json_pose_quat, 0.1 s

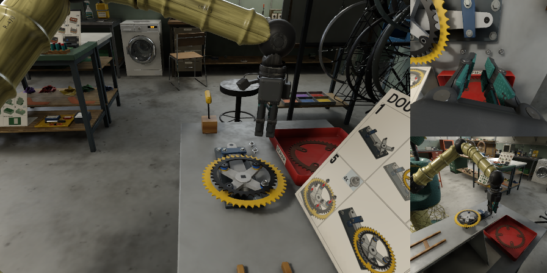R 711 -509 982, -1 0 -100, 94 33 -1, 22. Base. Camera 75 -714 1312, 74 47 -48, 53 -85 0
{"arm": {"position": [0.711, -0.509, 0.982], "rotation": [0.002, -0.577, -0.817, 0.002], "gripper": 0.022}, "base": [0.000, 0.000, 0.000]}

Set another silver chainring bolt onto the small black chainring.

{"arm": {"position": [0.735, -0.497, 0.946], "rotation": [-0.002, -0.462, -0.887, 0.000]}}
